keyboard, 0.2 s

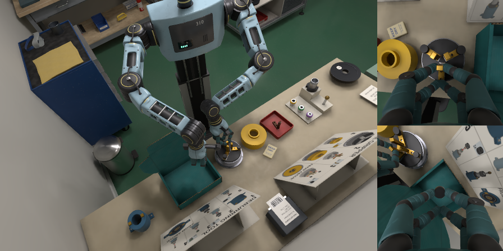R -81 886 398, 0 100 0, -10 0 -99, 14, tips 18 -15 130, 19 15 130, -19 6 127, -19 -5 127. L 33 1011 545, 26 94 -23, -82 9 -56, 4, tips 19 10 129, 19 -10 130, -19 -5 130, -19 3 130. Base. Camera 1138, -12 84 54, 99 15 0

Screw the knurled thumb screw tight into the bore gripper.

R> x14 thumb 0 1 0 L> x4 thumb 0 20 16 index 0 -25 36 middle 0 -24 35 ring 0 23 36
